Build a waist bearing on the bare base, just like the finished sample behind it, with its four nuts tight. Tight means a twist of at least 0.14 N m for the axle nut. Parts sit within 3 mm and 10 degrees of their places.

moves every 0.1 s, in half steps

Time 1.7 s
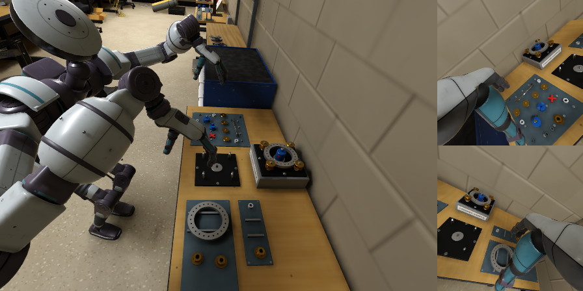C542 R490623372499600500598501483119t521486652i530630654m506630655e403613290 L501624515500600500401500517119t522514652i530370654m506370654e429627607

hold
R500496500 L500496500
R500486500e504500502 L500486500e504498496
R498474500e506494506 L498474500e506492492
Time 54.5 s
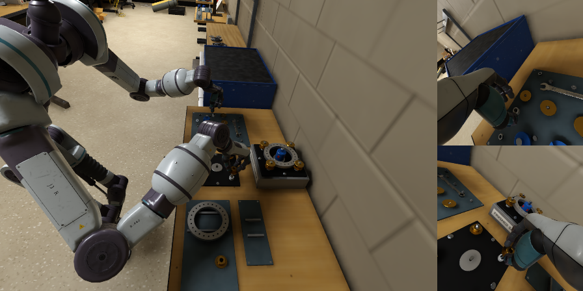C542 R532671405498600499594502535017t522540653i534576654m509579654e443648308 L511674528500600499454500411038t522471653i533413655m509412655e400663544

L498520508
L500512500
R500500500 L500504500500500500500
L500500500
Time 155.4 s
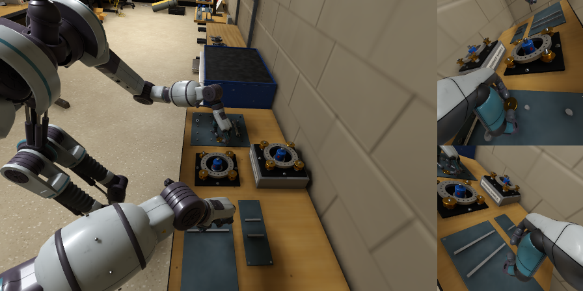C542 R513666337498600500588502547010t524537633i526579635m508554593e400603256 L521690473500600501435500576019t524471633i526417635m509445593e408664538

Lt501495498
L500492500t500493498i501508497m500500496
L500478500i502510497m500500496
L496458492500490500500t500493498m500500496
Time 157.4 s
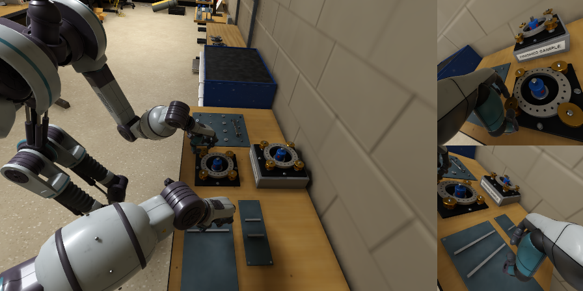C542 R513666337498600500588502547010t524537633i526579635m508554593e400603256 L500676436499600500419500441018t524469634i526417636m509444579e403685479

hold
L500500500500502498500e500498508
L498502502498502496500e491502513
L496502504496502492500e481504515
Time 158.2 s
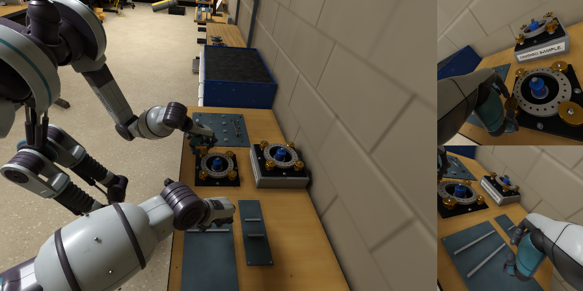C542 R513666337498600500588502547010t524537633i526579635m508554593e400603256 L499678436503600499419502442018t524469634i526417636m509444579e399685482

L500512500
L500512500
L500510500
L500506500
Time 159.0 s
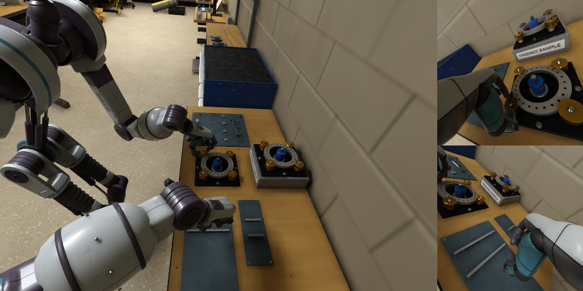C542 R513666337498600500588502547010t524537633i526579635m508554593e400603256 L499681436503600499419502442018t524469634i526417636m509444579e398686482

Lt500501500i500501500
Li500499500
hold
Lt500502500i500498500
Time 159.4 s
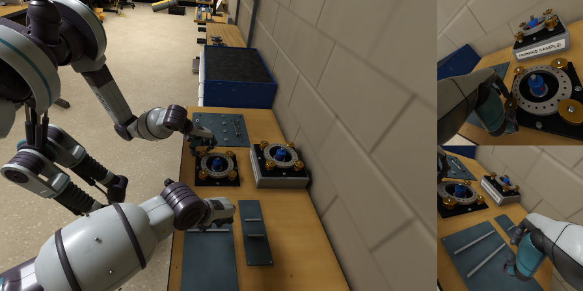C542 R513666337498600500588502547010t524537633i526579635m508554593e400603256 L499681436503600499419502442019t524470634i526416636m509444579e398686482

Li500498500
Lt500504500i499494500m500501504
Lt500502500m500502508
Li499497499m500502509
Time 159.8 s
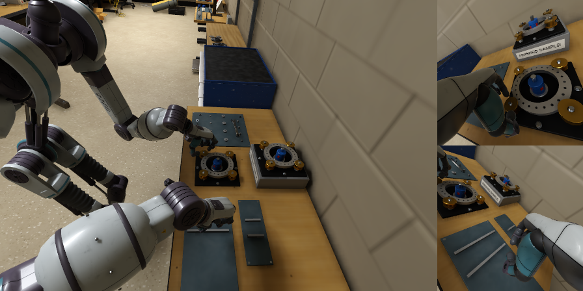C542 R513666337498600500588502547010t524537633i526579635m508554593e400603256 L499681436503600499419502442025t524473634i525411636m509446584e398686482

Lm500501509
R500498508 Lm500500506
R497494520500498500500 Lt500500499
R495492546500496500500 Lm500499502
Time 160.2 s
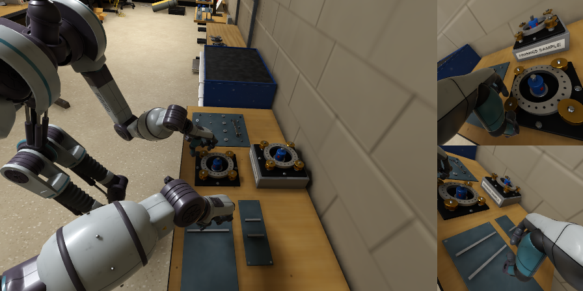C542 R513666339498600500588502547010t524537633i526579635m508554593e401604257 L499681436503600499419502442024t524473633i525411635m509446592e398686482

R491492576500492500500
R490494604500490500500 Lm500500501
R487496623500488500500
R486500635500486500500 L500492502
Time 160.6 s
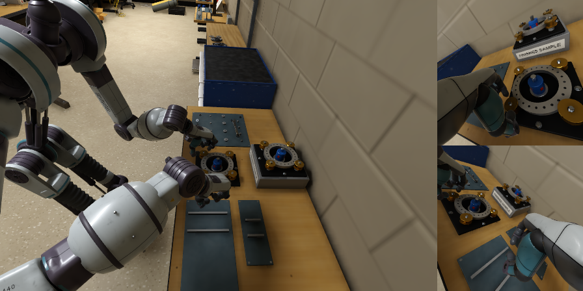C542 R510665361498600500584502554010t524537633i526580635m508554593e409616264 L499681436503600499419502442024t524473633i525411635m509446593e398686482

R484502639500486500500 L498480506
R484502637500486500500 L491464523500506500500e509496521
R484502637500486500500 L477452553500514500500e501496552
R486504639500486500500 L463442584500520500500e487494577
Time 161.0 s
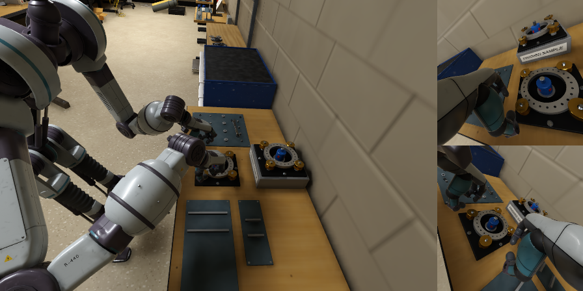C542 R507665389498600500579502562010t524537633i527580635m508554593e423633279 L496673443503600499415502447024t524473633i525411635m509446593e399685487

R484506641500486500500 L452440605500524500500e476492595
R484506639500486500500 L449438613500526502500e468486602
R484508637500486500500 L447440615500528502500e464482604
R486504635500486498500 L451442611502528502500e464478600
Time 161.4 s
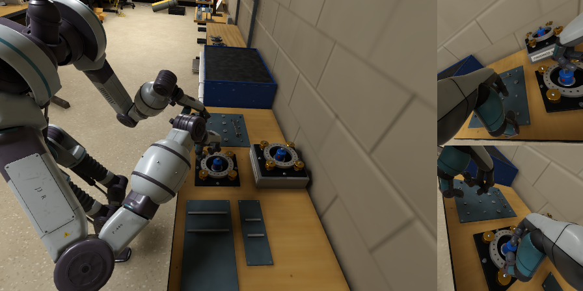C542 R504667418498600500572502569010t524537633i526580635m508554593e438645299 L486660466503600498407502464024t524473633i525411635m509446593e392683507

R484510635500486500500 L465464576502518502500e474484567
R488504607500490500500
R495504554 L500500504
R499502510
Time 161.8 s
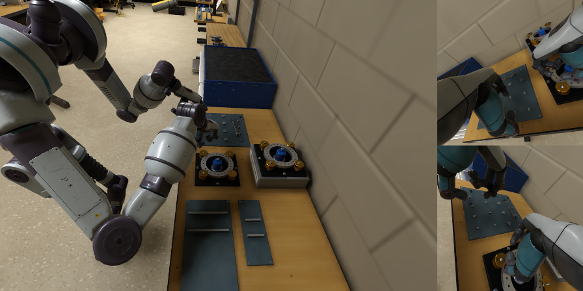C542 R502668436498600499568503573010t524537633i527580635m508554593e447650317 L483657474502600499405502469024t524473633i525411635m509446593e389680515

L500498496500500500500
hold
L500500502
hold
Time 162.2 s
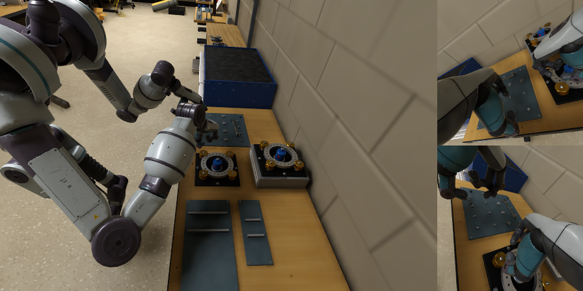C542 R502668436498600499568502573010t524537633i527580635m508554593e446651317 L483657473502600498405502469024t524473633i525411635m509446593e389680515

L500502504
R500500500
hold
hold
hold
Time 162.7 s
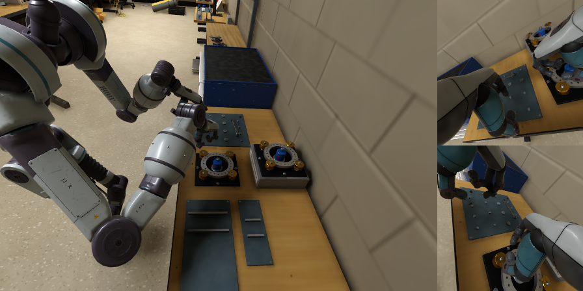C542 R502668436498600499568502573010t524537633i527580635m508554593e446651317 L483657474502600498405502469024t524473633i525411635m509446593e388680515

R499496514500498500500 L508492508500502500500
R496490530500496500500 L517480521500506500500
R492490562500494500500 L535470546500514500500
R491494592500492500500 L554464571502522500500
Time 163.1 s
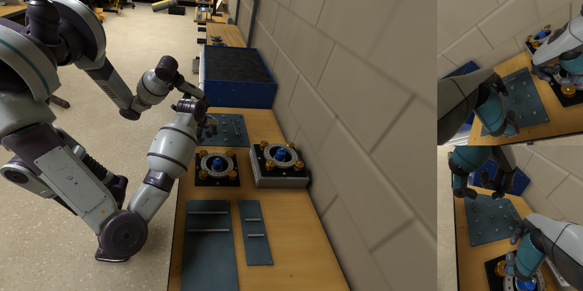C542 R501666444498600500566502575010t524537633i527580635m508554593e449651322 L488653480502600499403502476024t524473633i525411635m509446593e392679518

R487500621500488498500e542510597 L571462592502526500500
R486504633500486498500e542506609 L580460605500530500500
R484508637500486500500e537506614 L584464609500532500500
R484510637502486500500 L584464611500532500500
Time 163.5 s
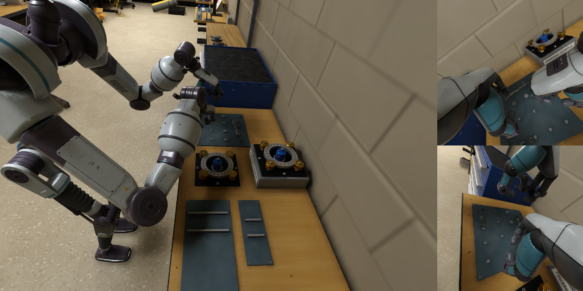C542 R498668471498600499558502581010t524537633i527580635m508554593e458653344 L504645501501600500400501497024t524473633i525411635m509446593e401670532

R484512637502486498500 L584468611500532500500
R484516637502486498500 L586470611500532498500
R484518637502486498500 L586474611500532498500
R484522637502486498500 L586478611500532500500e548444543
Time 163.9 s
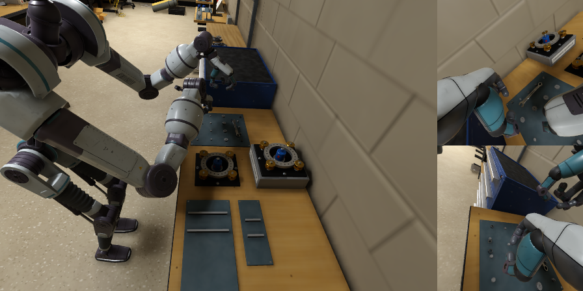C542 R495671500498600499550502587010t524537633i527580635m508554593e461653369 L521639524499600500402499520024t524473633i525411635m509446593e410658545

R484524635502488498500e506484609 L580482605500530500500
R484528629502488498500e527458592 L571490590500526498500
R488534607504490498500e540440565 L552500567500518498500
R491536578504492498500e542440541 L534508542500512498500
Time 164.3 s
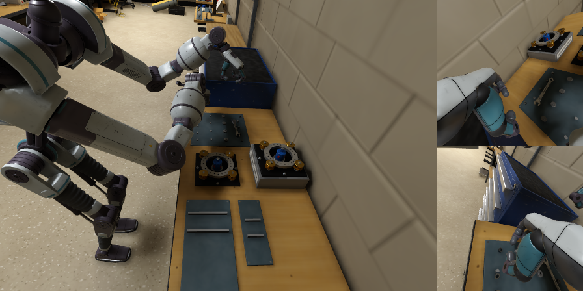C542 R492677524499600499543502590010t524537633i527580635m508554593e466645389 L534638541498600500407499536024t524473633i525411635m509446593e420647551

R496532540504496500500e527462516 L517508519502506498500
R499526514e516482501
R502516498
hold
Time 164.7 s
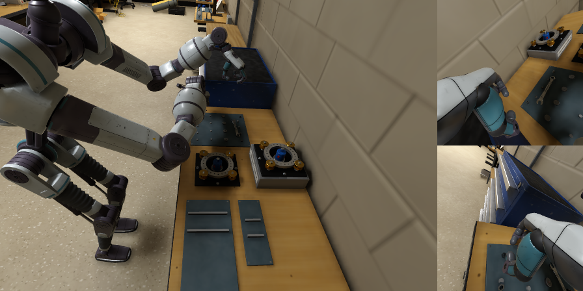C542 R491682528499600500541501591010t524537633i527580635m508554593e470639391 L535639542499600501407499537024t524473633i525411635m509446593e421647551

hold
hold
hold
hold
L500500498
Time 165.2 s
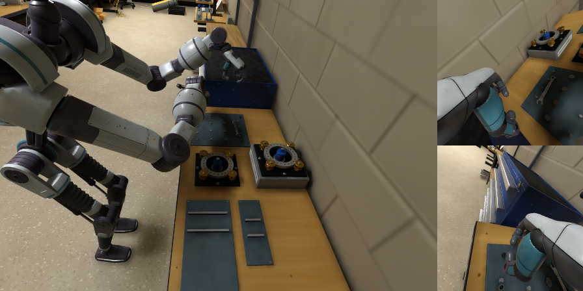C542 R491682528499600500541500591010t524537633i527580635m508554593e470639390 L535639542499600501407499537024t524473633i525411635m509446593e420647551

R500500498 L500500496
hold
hold
hold
R500510500e504492500
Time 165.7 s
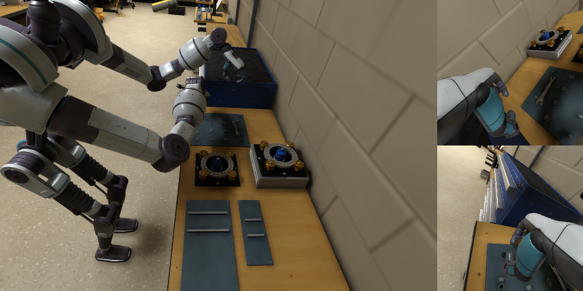C542 R491682527499600500542500591010t524537633i527580635m508554593e470639390 L535639541499600501407499537024t524473633i525411635m509446593e421647551

R500520500498500500500e510486499
R500528500e516478497
R500534500e518476495
R502528498e516476495 L500498500
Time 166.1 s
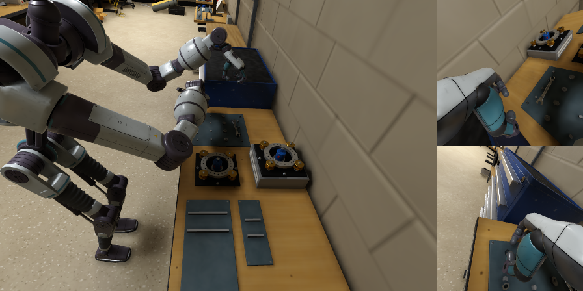C542 R491688527499600499542501591010t524537633i527580635m508554593e473635390 L535639542499600501407499537024t524473633i525411635m509446593e420647551

R500524498e512484497
R500514500
R500510500
hold
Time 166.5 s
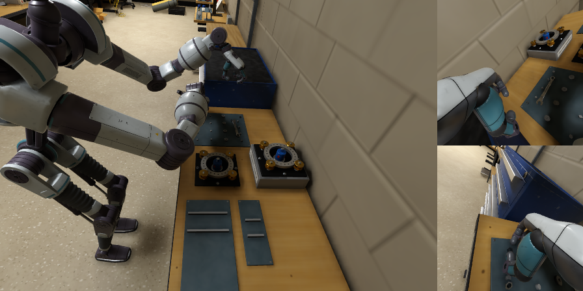C542 R491691527499600499542501591010t524537633i527580635m508554593e474634389 L535639541499600501407499537024t524473633i525411635m509446593e421647551

hold
hold
Le493492512
Le482476533
Le473462550
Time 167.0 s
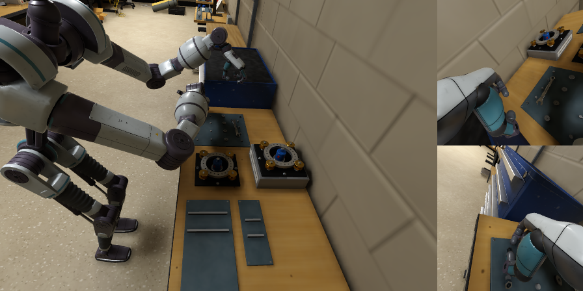C542 R491691527499600500542501591010t524537633i527580635m508554593e474634389 L535639541499600501407499537024t524473633i525411635m509446593e419645554

Le471458554
L500500500e473456552
Le475454551
Le475450549
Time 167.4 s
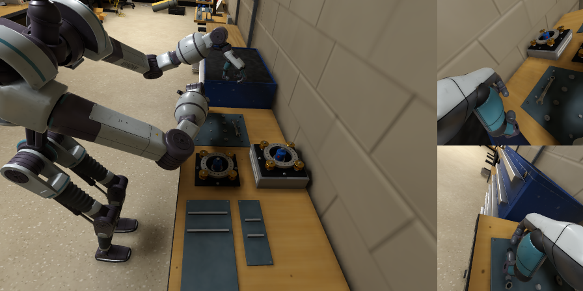C542 R491691527499600500542501591010t524537633i527580635m508554593e474634389 L535639541499600502407499537024t524473633i525411635m509446593e414635565

Le475448545
L500498500e477448543
Le480448539
Rt500501500i500499500 Le482448537
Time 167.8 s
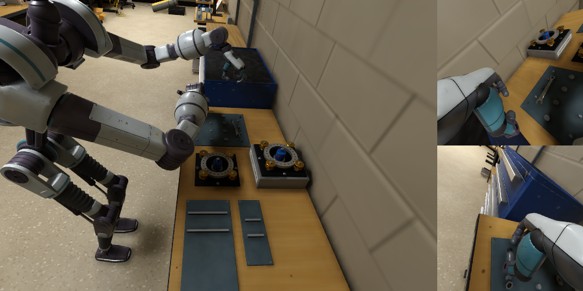C542 R491691527499600499542501591010t524537633i527579635m508554593e474634389 L535639541499600501407499537024t524473633i525411635m509446593e410625573

Rt500505500i500496500 L504506498498494498500t500496500i500504500e487464523
Rt500506500i500495500 L508520494498486500500t500493500i501507500e492492508
Rt500504500i500495500 L517542487498470500500t500490500i500505500e499520490
Rt500503500i501495500 L527564482498452500500t500497500i500505500
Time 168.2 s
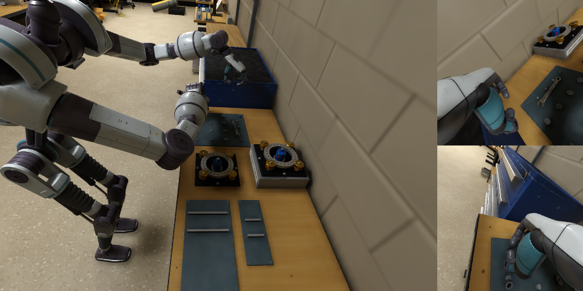C542 R491691527499600499542501591002t524542633i527574635m508554593e474634389 L537645540499600500403499523014t524466633i526417635m509446593e408622575

Ri501495500 L537586476500436498500i500504500
Rt500502500i501495500 L544598473502426498500t500501500
Rt500499500i500499500 L546606471502420500500t500499500i500502500
Rt500502498i500497498m500500498 L548606471502420498500t500496500
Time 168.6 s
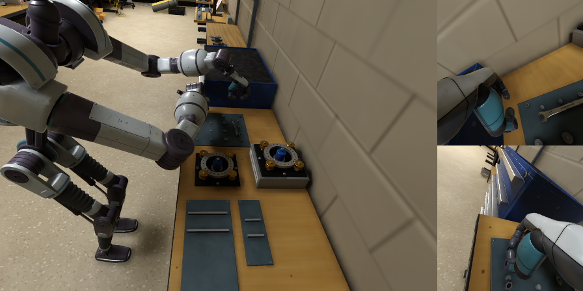C542 R491691527499600499542501591000t524542634i527571636m508554593e474634389 L546665535498600499404498471012t524466633i526420635m509446593e414635565

Ri500498498m500500496 L544596473502428498500t500499500i500502500m500500499
Rt500504498i500497498 L533580476504442498500t500501500i500500501m499500500e546548431
Rm500500496 L523556485504462498500t500501500i500500501m500500501e532516464
Ri501496499m500500497 L510538495t500497499i500503499m500500499e514498493
